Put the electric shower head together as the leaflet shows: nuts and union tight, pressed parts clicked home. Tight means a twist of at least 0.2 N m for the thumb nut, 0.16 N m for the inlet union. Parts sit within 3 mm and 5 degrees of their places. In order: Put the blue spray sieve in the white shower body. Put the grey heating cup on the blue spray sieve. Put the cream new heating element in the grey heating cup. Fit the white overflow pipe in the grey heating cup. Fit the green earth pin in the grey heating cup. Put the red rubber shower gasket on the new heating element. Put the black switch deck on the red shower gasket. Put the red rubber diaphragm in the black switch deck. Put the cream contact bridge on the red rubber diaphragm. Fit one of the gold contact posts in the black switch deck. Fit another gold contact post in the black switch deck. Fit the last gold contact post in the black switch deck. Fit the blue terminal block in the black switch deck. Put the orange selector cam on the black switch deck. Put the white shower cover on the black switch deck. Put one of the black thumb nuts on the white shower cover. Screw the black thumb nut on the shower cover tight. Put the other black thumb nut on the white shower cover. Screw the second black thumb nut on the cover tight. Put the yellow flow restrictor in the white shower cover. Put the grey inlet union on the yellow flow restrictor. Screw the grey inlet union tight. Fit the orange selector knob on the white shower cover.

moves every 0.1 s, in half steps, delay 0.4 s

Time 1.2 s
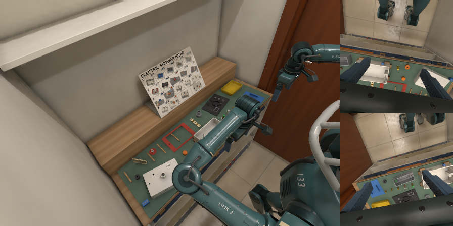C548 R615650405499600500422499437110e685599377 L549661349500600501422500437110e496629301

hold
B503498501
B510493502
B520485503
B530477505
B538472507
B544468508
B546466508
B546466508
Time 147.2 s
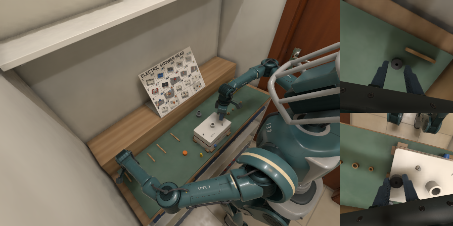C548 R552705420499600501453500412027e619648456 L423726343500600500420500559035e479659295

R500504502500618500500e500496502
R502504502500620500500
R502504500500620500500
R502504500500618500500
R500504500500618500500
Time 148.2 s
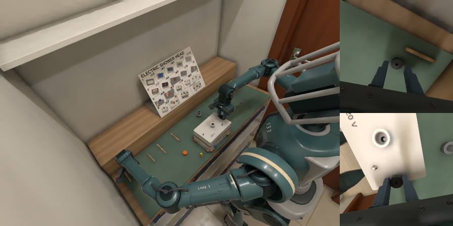C548 R552705420500600501447499585027e619648456 L423726343500600500420500560035e479659295

R500504500500620500500
R500504500500620500500
R500504500500620500500
R500504500500620500500
R500504500500618500500
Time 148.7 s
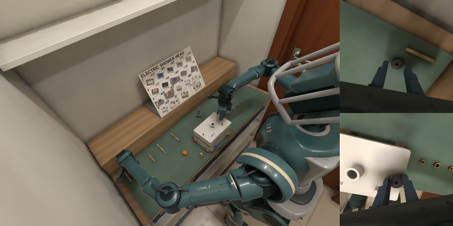C548 R552705420500600501547499588027e619648456 L423726343500600500420500560035e479659295

R500504500500618500500
R500504500500618500500
R500504500500612500500
R500504500500574500500
hold
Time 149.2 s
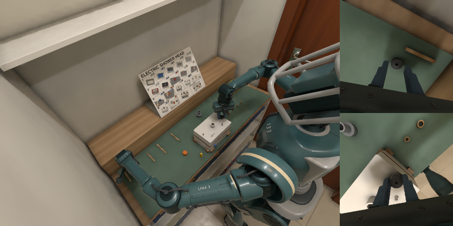C548 R552705420500600501600500502027e619649456 L423726343500600500420500560035e479659295

hold
hold
R500504500500500500514
R500504500500500500507
hold
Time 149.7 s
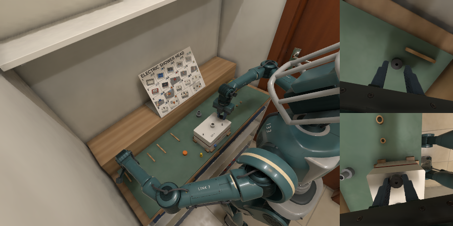C548 R552705420500600500576500435027e619650456 L423726343500600500420500560035e479659295

hold
R500498500500476500500
R500498500500428500500e500492500
R500500500500392500500
R500500500500380500500
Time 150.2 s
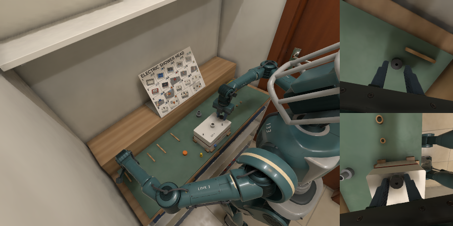C548 R552705420500600500576500435034e619651456 L423726343500600500420500560035e479659295

R500502502500378500500
R498498502500378500500
R500498500500378500500
R500498500500378500500
R500500500500378502500e500492500
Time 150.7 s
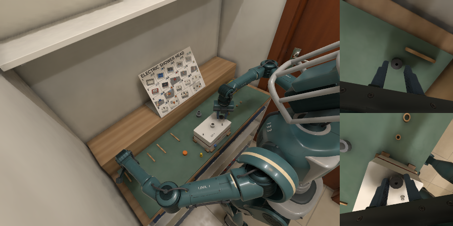C548 R552705420500600500600500493034e619650456 L423726343500600500420500560035e479658296

R500500500500378502500
R500500500500378500500
R500498500500378500500
R500500500500378500500
R500500500500378500500
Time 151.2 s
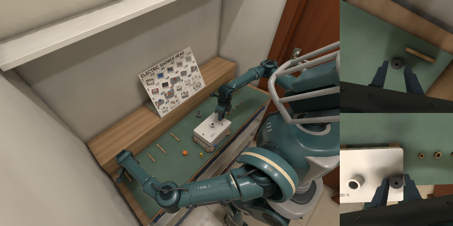C548 R552705420500600501551499586034e619649456 L423726343500600500420500560035e479659295

R500500500500378500500e498492500
R500500500500378500500
R500500500500378500500
R500500500500378500500
R500500500500378500500
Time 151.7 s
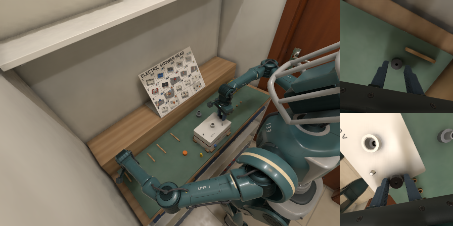C548 R552705420499600501448499585034e619649456 L423726343500600500420500559035e479659295

R500500500500378500500
R502500500500378500500
R502500500500378500500
R500500500500378500500e498494502
R500498500500378500500
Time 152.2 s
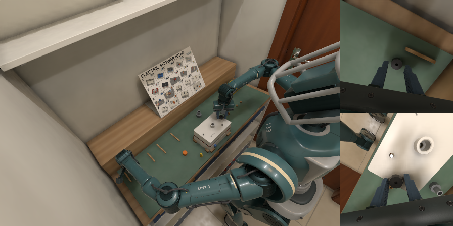C548 R552705420499600501400499492034e619648456 L423726343500600500420500560035e479659295

R500498500500404500500
R500500500500452500500
hold
R500500500500498500500
hold
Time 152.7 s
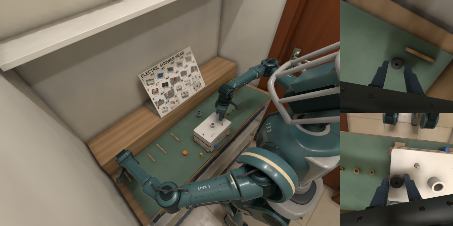C548 R552705420499600500461500408034e619647456 L423726343500600500420500560035e479659295

hold
R500500500500500500466
hold
hold
hold
R500500500500528500500
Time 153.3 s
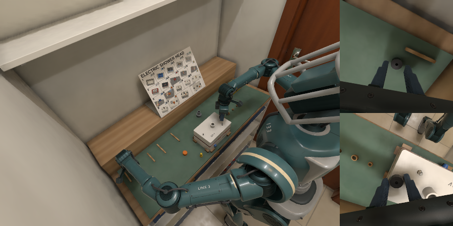C548 R552705420500600500482500402034e619648456 L423726343500600500420500560035e479659295

R500500500500574500500
R500500500500608500500
R500500500500620500500
R500500502500622498500e498496502
R500500502500622498500
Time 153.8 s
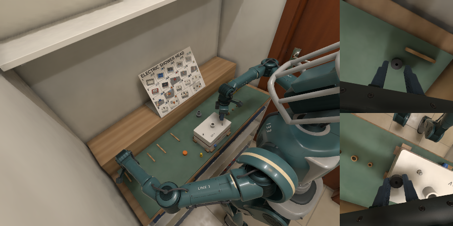C548 R552705420500600500476500403027e619648456 L423726343500600500420500560035e479659295

R500500502500622500500
R500500502500622500500
R500500500500624498500
R500500500500624498500
R500500500500622498500e498496500
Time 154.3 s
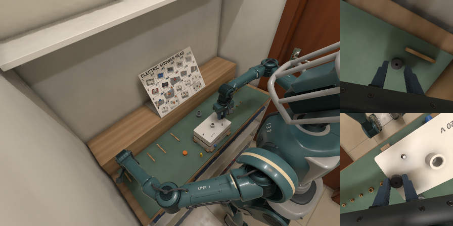C548 R552705420500600500404500471027e619648456 L423726343500600500420500560035e479659295

R502500500500622498500
R502500500500622500500
R502500500500622500500
R500500500500622498500
R500500500500624500500
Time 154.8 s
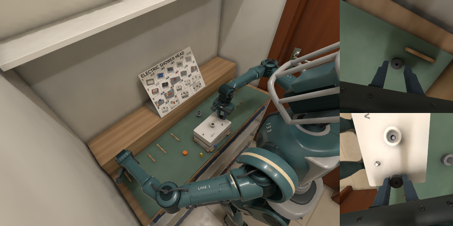C548 R552705420499600501430499572027e619648456 L423726343500600500420500560035e479659295

R500500500500624500500e498494500
R500500500500622500500
R500500500500622500500
R500500500500622500500
R500500500500622500500
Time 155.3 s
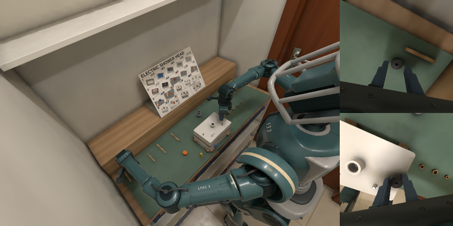C548 R552705420500600501532499595027e619649456 L423726343500600500420500560035e479659295

R500500500500622502500
R500500500500622502500
R500500500500622502500
R500500500500596500500
R500500500500550500500
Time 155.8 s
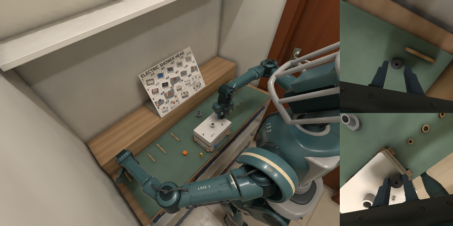C548 R552705420500600501599500515027e619649456 L423726343500600500420500560035e479659295

hold
R500500500500502500500
hold
hold
R500500500500500500514
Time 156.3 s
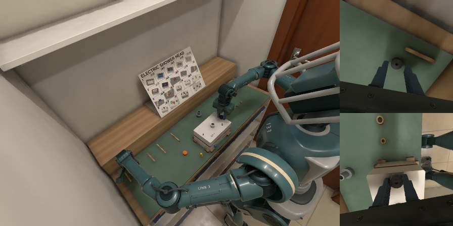C548 R552705420500600501575500434027e619650456 L423726343500600500420500560035e479659295

R500500500500500500507
hold
hold
R500500500500474500500e498490500
R500500500500426500500
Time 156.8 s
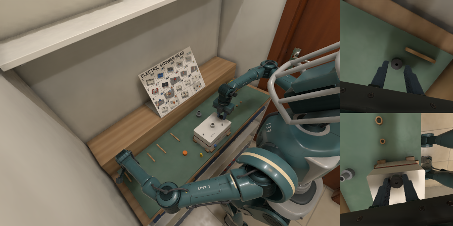C548 R552705420500600501575500434031e619650456 L423726343500600500420500560035e479659295

R498500500500392502500
R498500500500380502500
R500500502500378500500
R500500502500376500500
R500500500500376500500e500494500
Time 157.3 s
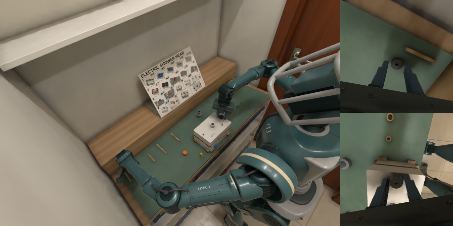C548 R552705420500600501592500462034e619649456 L423726343500600500420500560035e479660295

R500500500500378500500
R498500500500378500500
R498502500500378500500
R500500500500378500500
R500498498500378500500
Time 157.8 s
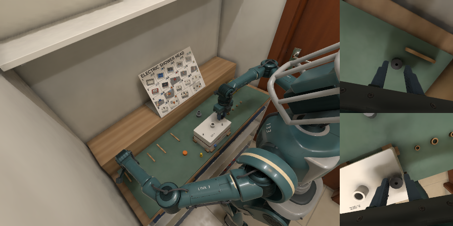C548 R552705420500600501576500564034e619649456 L423726343500600500420500559035e479659295

R500500498500378502500e500492500
R500500500500378502500
R502500500500378500500
R500500500500378500500
R500500500500378500500
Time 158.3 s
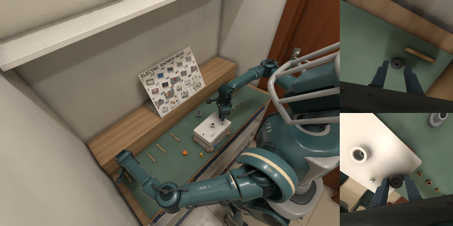C548 R552705420500600501478499598034e619649456 L423726343500600500420500560035e479659295

R500500500500378500500
R502500500500378500500
R500500500500376500500e498494500
R500500500500378500500
R500500500500378500500
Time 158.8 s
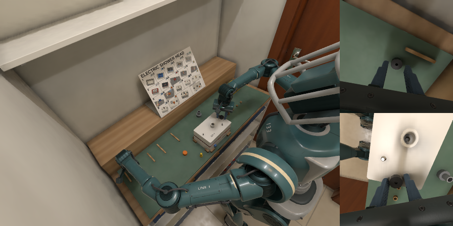C548 R552705420499600501403499525034e619648456 L423726343500600500420500560035e479659295

R502500500500378500500
R500500500500378500500
R500500500500404500500
R500500500502450500500
hold
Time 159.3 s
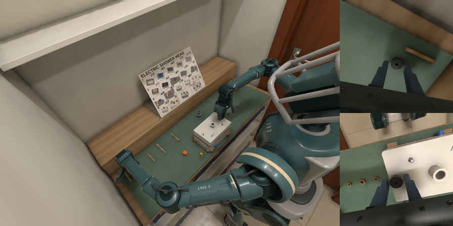C548 R552705420500600500433500425034e619648456 L423726343500600500420500560035e479659295

hold
hold
R500500500500500500466
hold
hold
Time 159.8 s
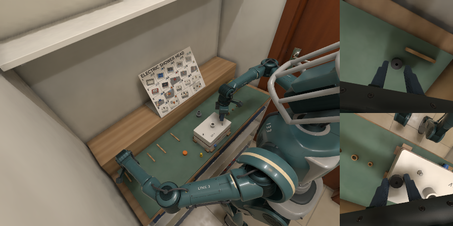C548 R552705420500600501482501402034e619648456 L423726343500600500420500560035e479659295

hold
R500500500500526500500
R500500500500574500500e500496502
R500500500500608500500
R500500500500620500500
R500500500500622500500
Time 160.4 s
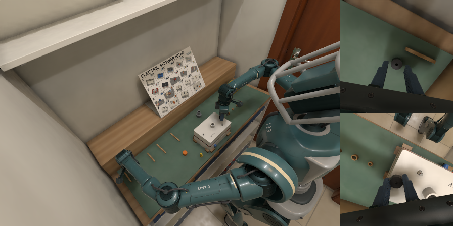C548 R552705420500600501481501402027e619648456 L423726343500600500420500560035e479659295

R500500500500624500500
R500500502500622500500e502496502
R500500500500622500500
R500500500500622500500
R500500500500624500500
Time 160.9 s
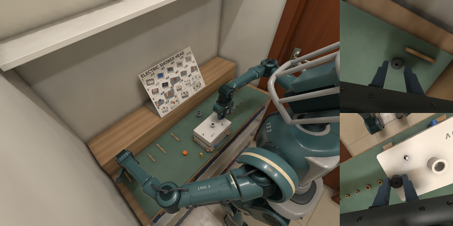C548 R552705420500600501408500460027e619648456 L423726343500600500420500560035e479659295

R500500500500622500500
R500500500500622500500
R500500500500622500500
R502500500500622500500e500496500
R502500500500622500500
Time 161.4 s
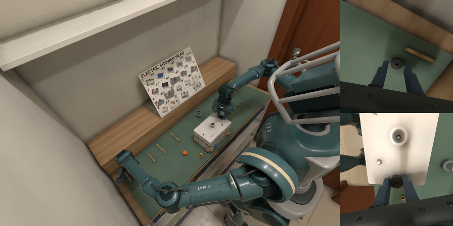C548 R552705420500600501423500564027e619648456 L423726343500600500420500560035e479659295

R500500500500622500500
R500500500500622500500
R500500500500624500500
R500500500500622500500
R500500500500622500500
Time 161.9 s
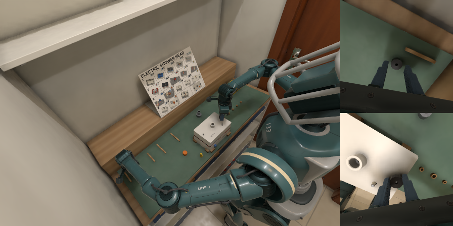C548 R552705420500600500521500598027e619648456 L423726343500600500420500560035e479659295

R500500500500622500500e500498500
R500500500500622500500
R500500500500624500500
R500500500500624500500
R500500500500596500500
